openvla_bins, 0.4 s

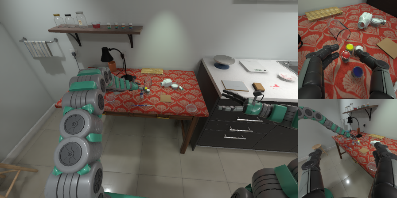R 367 5 638, -82 -28 50, 57 -48 66, 126, tips 0 -75 146, 12 74 147, -12 74 147. L -65 -106 1098, 55 -4 83, 76 43 -48, 40, tips 0 29 145, 12 -28 147, -12 -28 147. Camera 738, 0 -74 -67

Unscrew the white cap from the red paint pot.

128 128 128 128 128 128 255 128 128 128 128 128 128 128 128 128 133 142 149 128 128 128 82 128 128 128 128 128 128 128 128 128
